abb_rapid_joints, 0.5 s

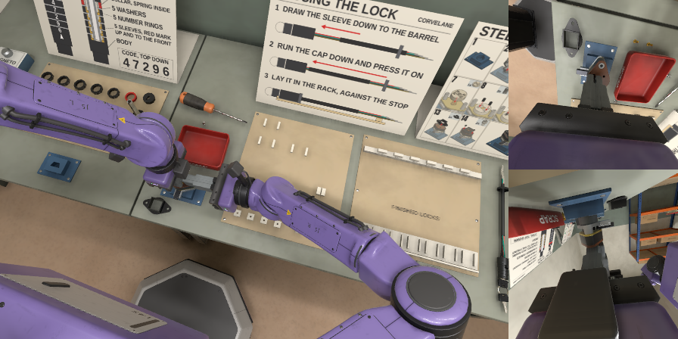R joints 90 48 56 112 29 -36 55, 398 11 85, -7 98 -20, -100 -7 -1, 0. L joints 142 1 38 117 -26 -46 -12, 388 40 86, 0 0 -100, 100 7 0, 3. Torso joints 708. Base. Camera 218 -217 787, 34 13 -93, 34 -94 0
T_ROB_R: MoveAbsJ [89.8,47.8,56.2,112.1,28.7,-35.9,55.3], vmax, fine, tool0;
T_ROB_R: g_MoveTo 0.0;
T_ROB_L: MoveAbsJ [142.4,1.4,38.0,116.7,-26.3,-45.6,-11.6], vmax, fine, tool0;
T_ROB_L: g_MoveTo 2.7;
Set_torso [707.7];
Set_base [0.0,0.0,0.0];

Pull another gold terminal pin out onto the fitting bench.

T_ROB_R: MoveAbsJ [89.9,47.5,55.7,111.8,28.4,-35.6,55.6], vmax, fine, tool0;
T_ROB_L: MoveAbsJ [145.1,4.0,39.4,116.6,-23.3,-50.2,-12.0], vmax, fine, tool0;
T_ROB_L: g_MoveTo 0.0;
Set_base [0.1,0.1,0.0];
